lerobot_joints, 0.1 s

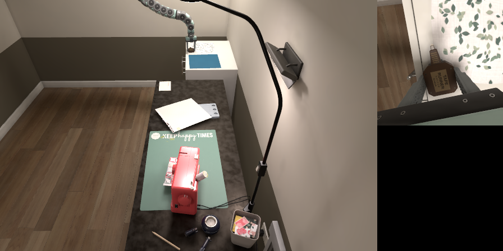R joints -33 14 21 7 31 -27 -101, 662 -16 16, 0 0 -100, 99 12 0, 64. Torso joints 496. Base. Camera 637 -2577 1148, 0 76 -65, 100 0 0
{"j1.pos": -33.1, "j2.pos": 13.8, "j3.pos": 20.9, "j4.pos": 7.1, "j5.pos": 30.7, "j6.pos": -26.5, "j7.pos": -100.7, "grip.pos": 58, "t1.pos": 495.6, "forward.pos": 0.0, "left.pos": 0.0, "turn_left.pos": 0.0}

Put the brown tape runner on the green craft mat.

{"j1.pos": -33.1, "j2.pos": 13.7, "j3.pos": 21.0, "j4.pos": 7.2, "j5.pos": 30.9, "j6.pos": -26.6, "j7.pos": -100.5, "grip.pos": 22, "t1.pos": 495.6, "forward.pos": 0.0, "left.pos": 0.1, "turn_left.pos": 0.0}
